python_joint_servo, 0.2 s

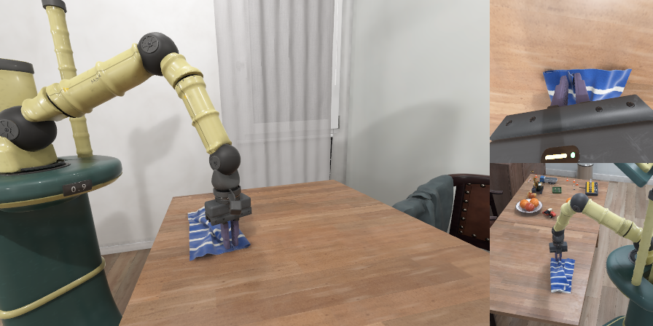R joints -41 60 -16 98 33 27 27, 502 253 17, -1 1 -100, -42 -91 0, 14. Torso joints 679. Camera 847 -145 339, -57 80 -21, 82 57 -5
arm.servo_j([-0.711, 1.044, -0.285, 1.710, 0.579, 0.479, 0.477])
arm.gripper.move(0.014)
torso.move(0.679)

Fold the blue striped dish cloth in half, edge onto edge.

arm.servo_j([-0.714, 1.048, -0.287, 1.700, 0.578, 0.485, 0.482])
arm.gripper.move(0.009)
